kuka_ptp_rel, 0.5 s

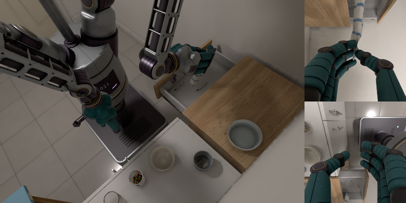R joints -5 29 6 144 -64 24 -106, 387 -114 311, -1 1 -100, -100 0 1, 35, tips 0 -33 232, 37 31 234, 0 30 234, -37 31 234. L joints 16 43 25 131 92 -95 -98, 484 419 418, 0 85 -53, -100 0 0, 0, tips 0 14 230, 37 -6 233, 0 -14 236, -37 -7 232. Torso joints 180. Camera 925 -134 1220, -46 22 -86, 65 74 -15

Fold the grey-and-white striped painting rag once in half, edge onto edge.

R: PTP_REL {A1 -0.10, A2 -0.06, A3 -0.07, A4 0.11, A5 -0.14, A6 -0.07, A7 0.19}
R: GRIP(35.5)
L: PTP_REL {A1 -0.85, A2 2.06, A3 -0.34, A4 -10.13, A5 -0.96, A6 -0.20, A7 -8.17}
